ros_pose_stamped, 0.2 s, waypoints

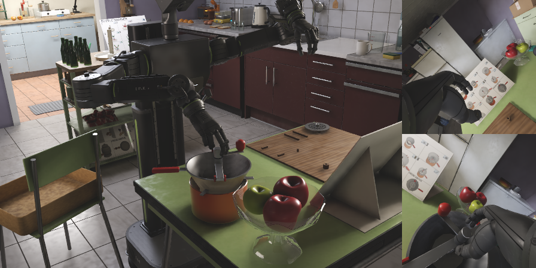R 619 -192 199, 6 17 -98, 100 -1 6, 48, tips 13 9 104, 20 69 105, 5 70 105, -8 34 53, -18 33 46. L 522 257 399, 25 -5 -97, -95 17 -26, 42, tips 12 -12 104, 20 -66 105, 5 -67 105, -8 -34 55, -18 -33 50. Camera 1502 -818 671, -78 51 -37, 56 83 -4
right_pose: {position: {x: 0.6190, y: -0.1925, z: 0.1986}, orientation: {x: -0.704, y: -0.704, z: -0.082, w: 0.041}}
right_gripper: {position: 0.0483}
right_thumb: {thumb_x: 0.0129, thumb_y: 0.0088, thumb_z: 0.1040}
right_index: {index_x: 0.0205, index_y: 0.0694, index_z: 0.1053}
right_middle: {middle_x: 0.0052, middle_y: 0.0698, middle_z: 0.1050}
right_ring: {ring_x: -0.0085, ring_y: 0.0339, ring_z: 0.0527}
right_little: {little_x: -0.0184, little_y: 0.0333, little_z: 0.0465}
left_pose: {position: {x: 0.5224, y: 0.2574, z: 0.3994}, orientation: {x: -0.636, y: 0.761, z: -0.102, w: 0.081}}
left_gripper: {position: 0.0418}
left_thumb: {thumb_x: 0.0125, thumb_y: -0.0120, thumb_z: 0.1044}
left_index: {index_x: 0.0203, index_y: -0.0663, index_z: 0.1049}
left_middle: {middle_x: 0.0054, middle_y: -0.0665, middle_z: 0.1051}
left_ring: {ring_x: -0.0084, ring_y: -0.0338, ring_z: 0.0551}
left_little: {little_x: -0.0182, little_y: -0.0326, little_z: 0.0501}

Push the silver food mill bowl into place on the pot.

right_pose: {position: {x: 0.6193, y: -0.1924, z: 0.1988}, orientation: {x: -0.704, y: -0.704, z: -0.082, w: 0.041}}
right_gripper: {position: 0.0496}
right_thumb: {thumb_x: 0.0130, thumb_y: 0.0077, thumb_z: 0.1040}
right_index: {index_x: 0.0204, index_y: 0.0701, index_z: 0.1053}
right_middle: {middle_x: 0.0052, middle_y: 0.0699, middle_z: 0.1050}
right_ring: {ring_x: -0.0085, ring_y: 0.0339, ring_z: 0.0547}
right_little: {little_x: -0.0173, little_y: 0.0330, little_z: 0.0498}
left_pose: {position: {x: 0.5226, y: 0.2573, z: 0.3993}, orientation: {x: -0.636, y: 0.761, z: -0.102, w: 0.081}}
left_gripper: {position: 0.0419}
left_middle: {middle_x: 0.0054, middle_y: -0.0664, middle_z: 0.1051}
left_ring: {ring_x: -0.0083, ring_y: -0.0336, ring_z: 0.0544}
left_little: {little_x: -0.0180, little_y: -0.0326, little_z: 0.0501}
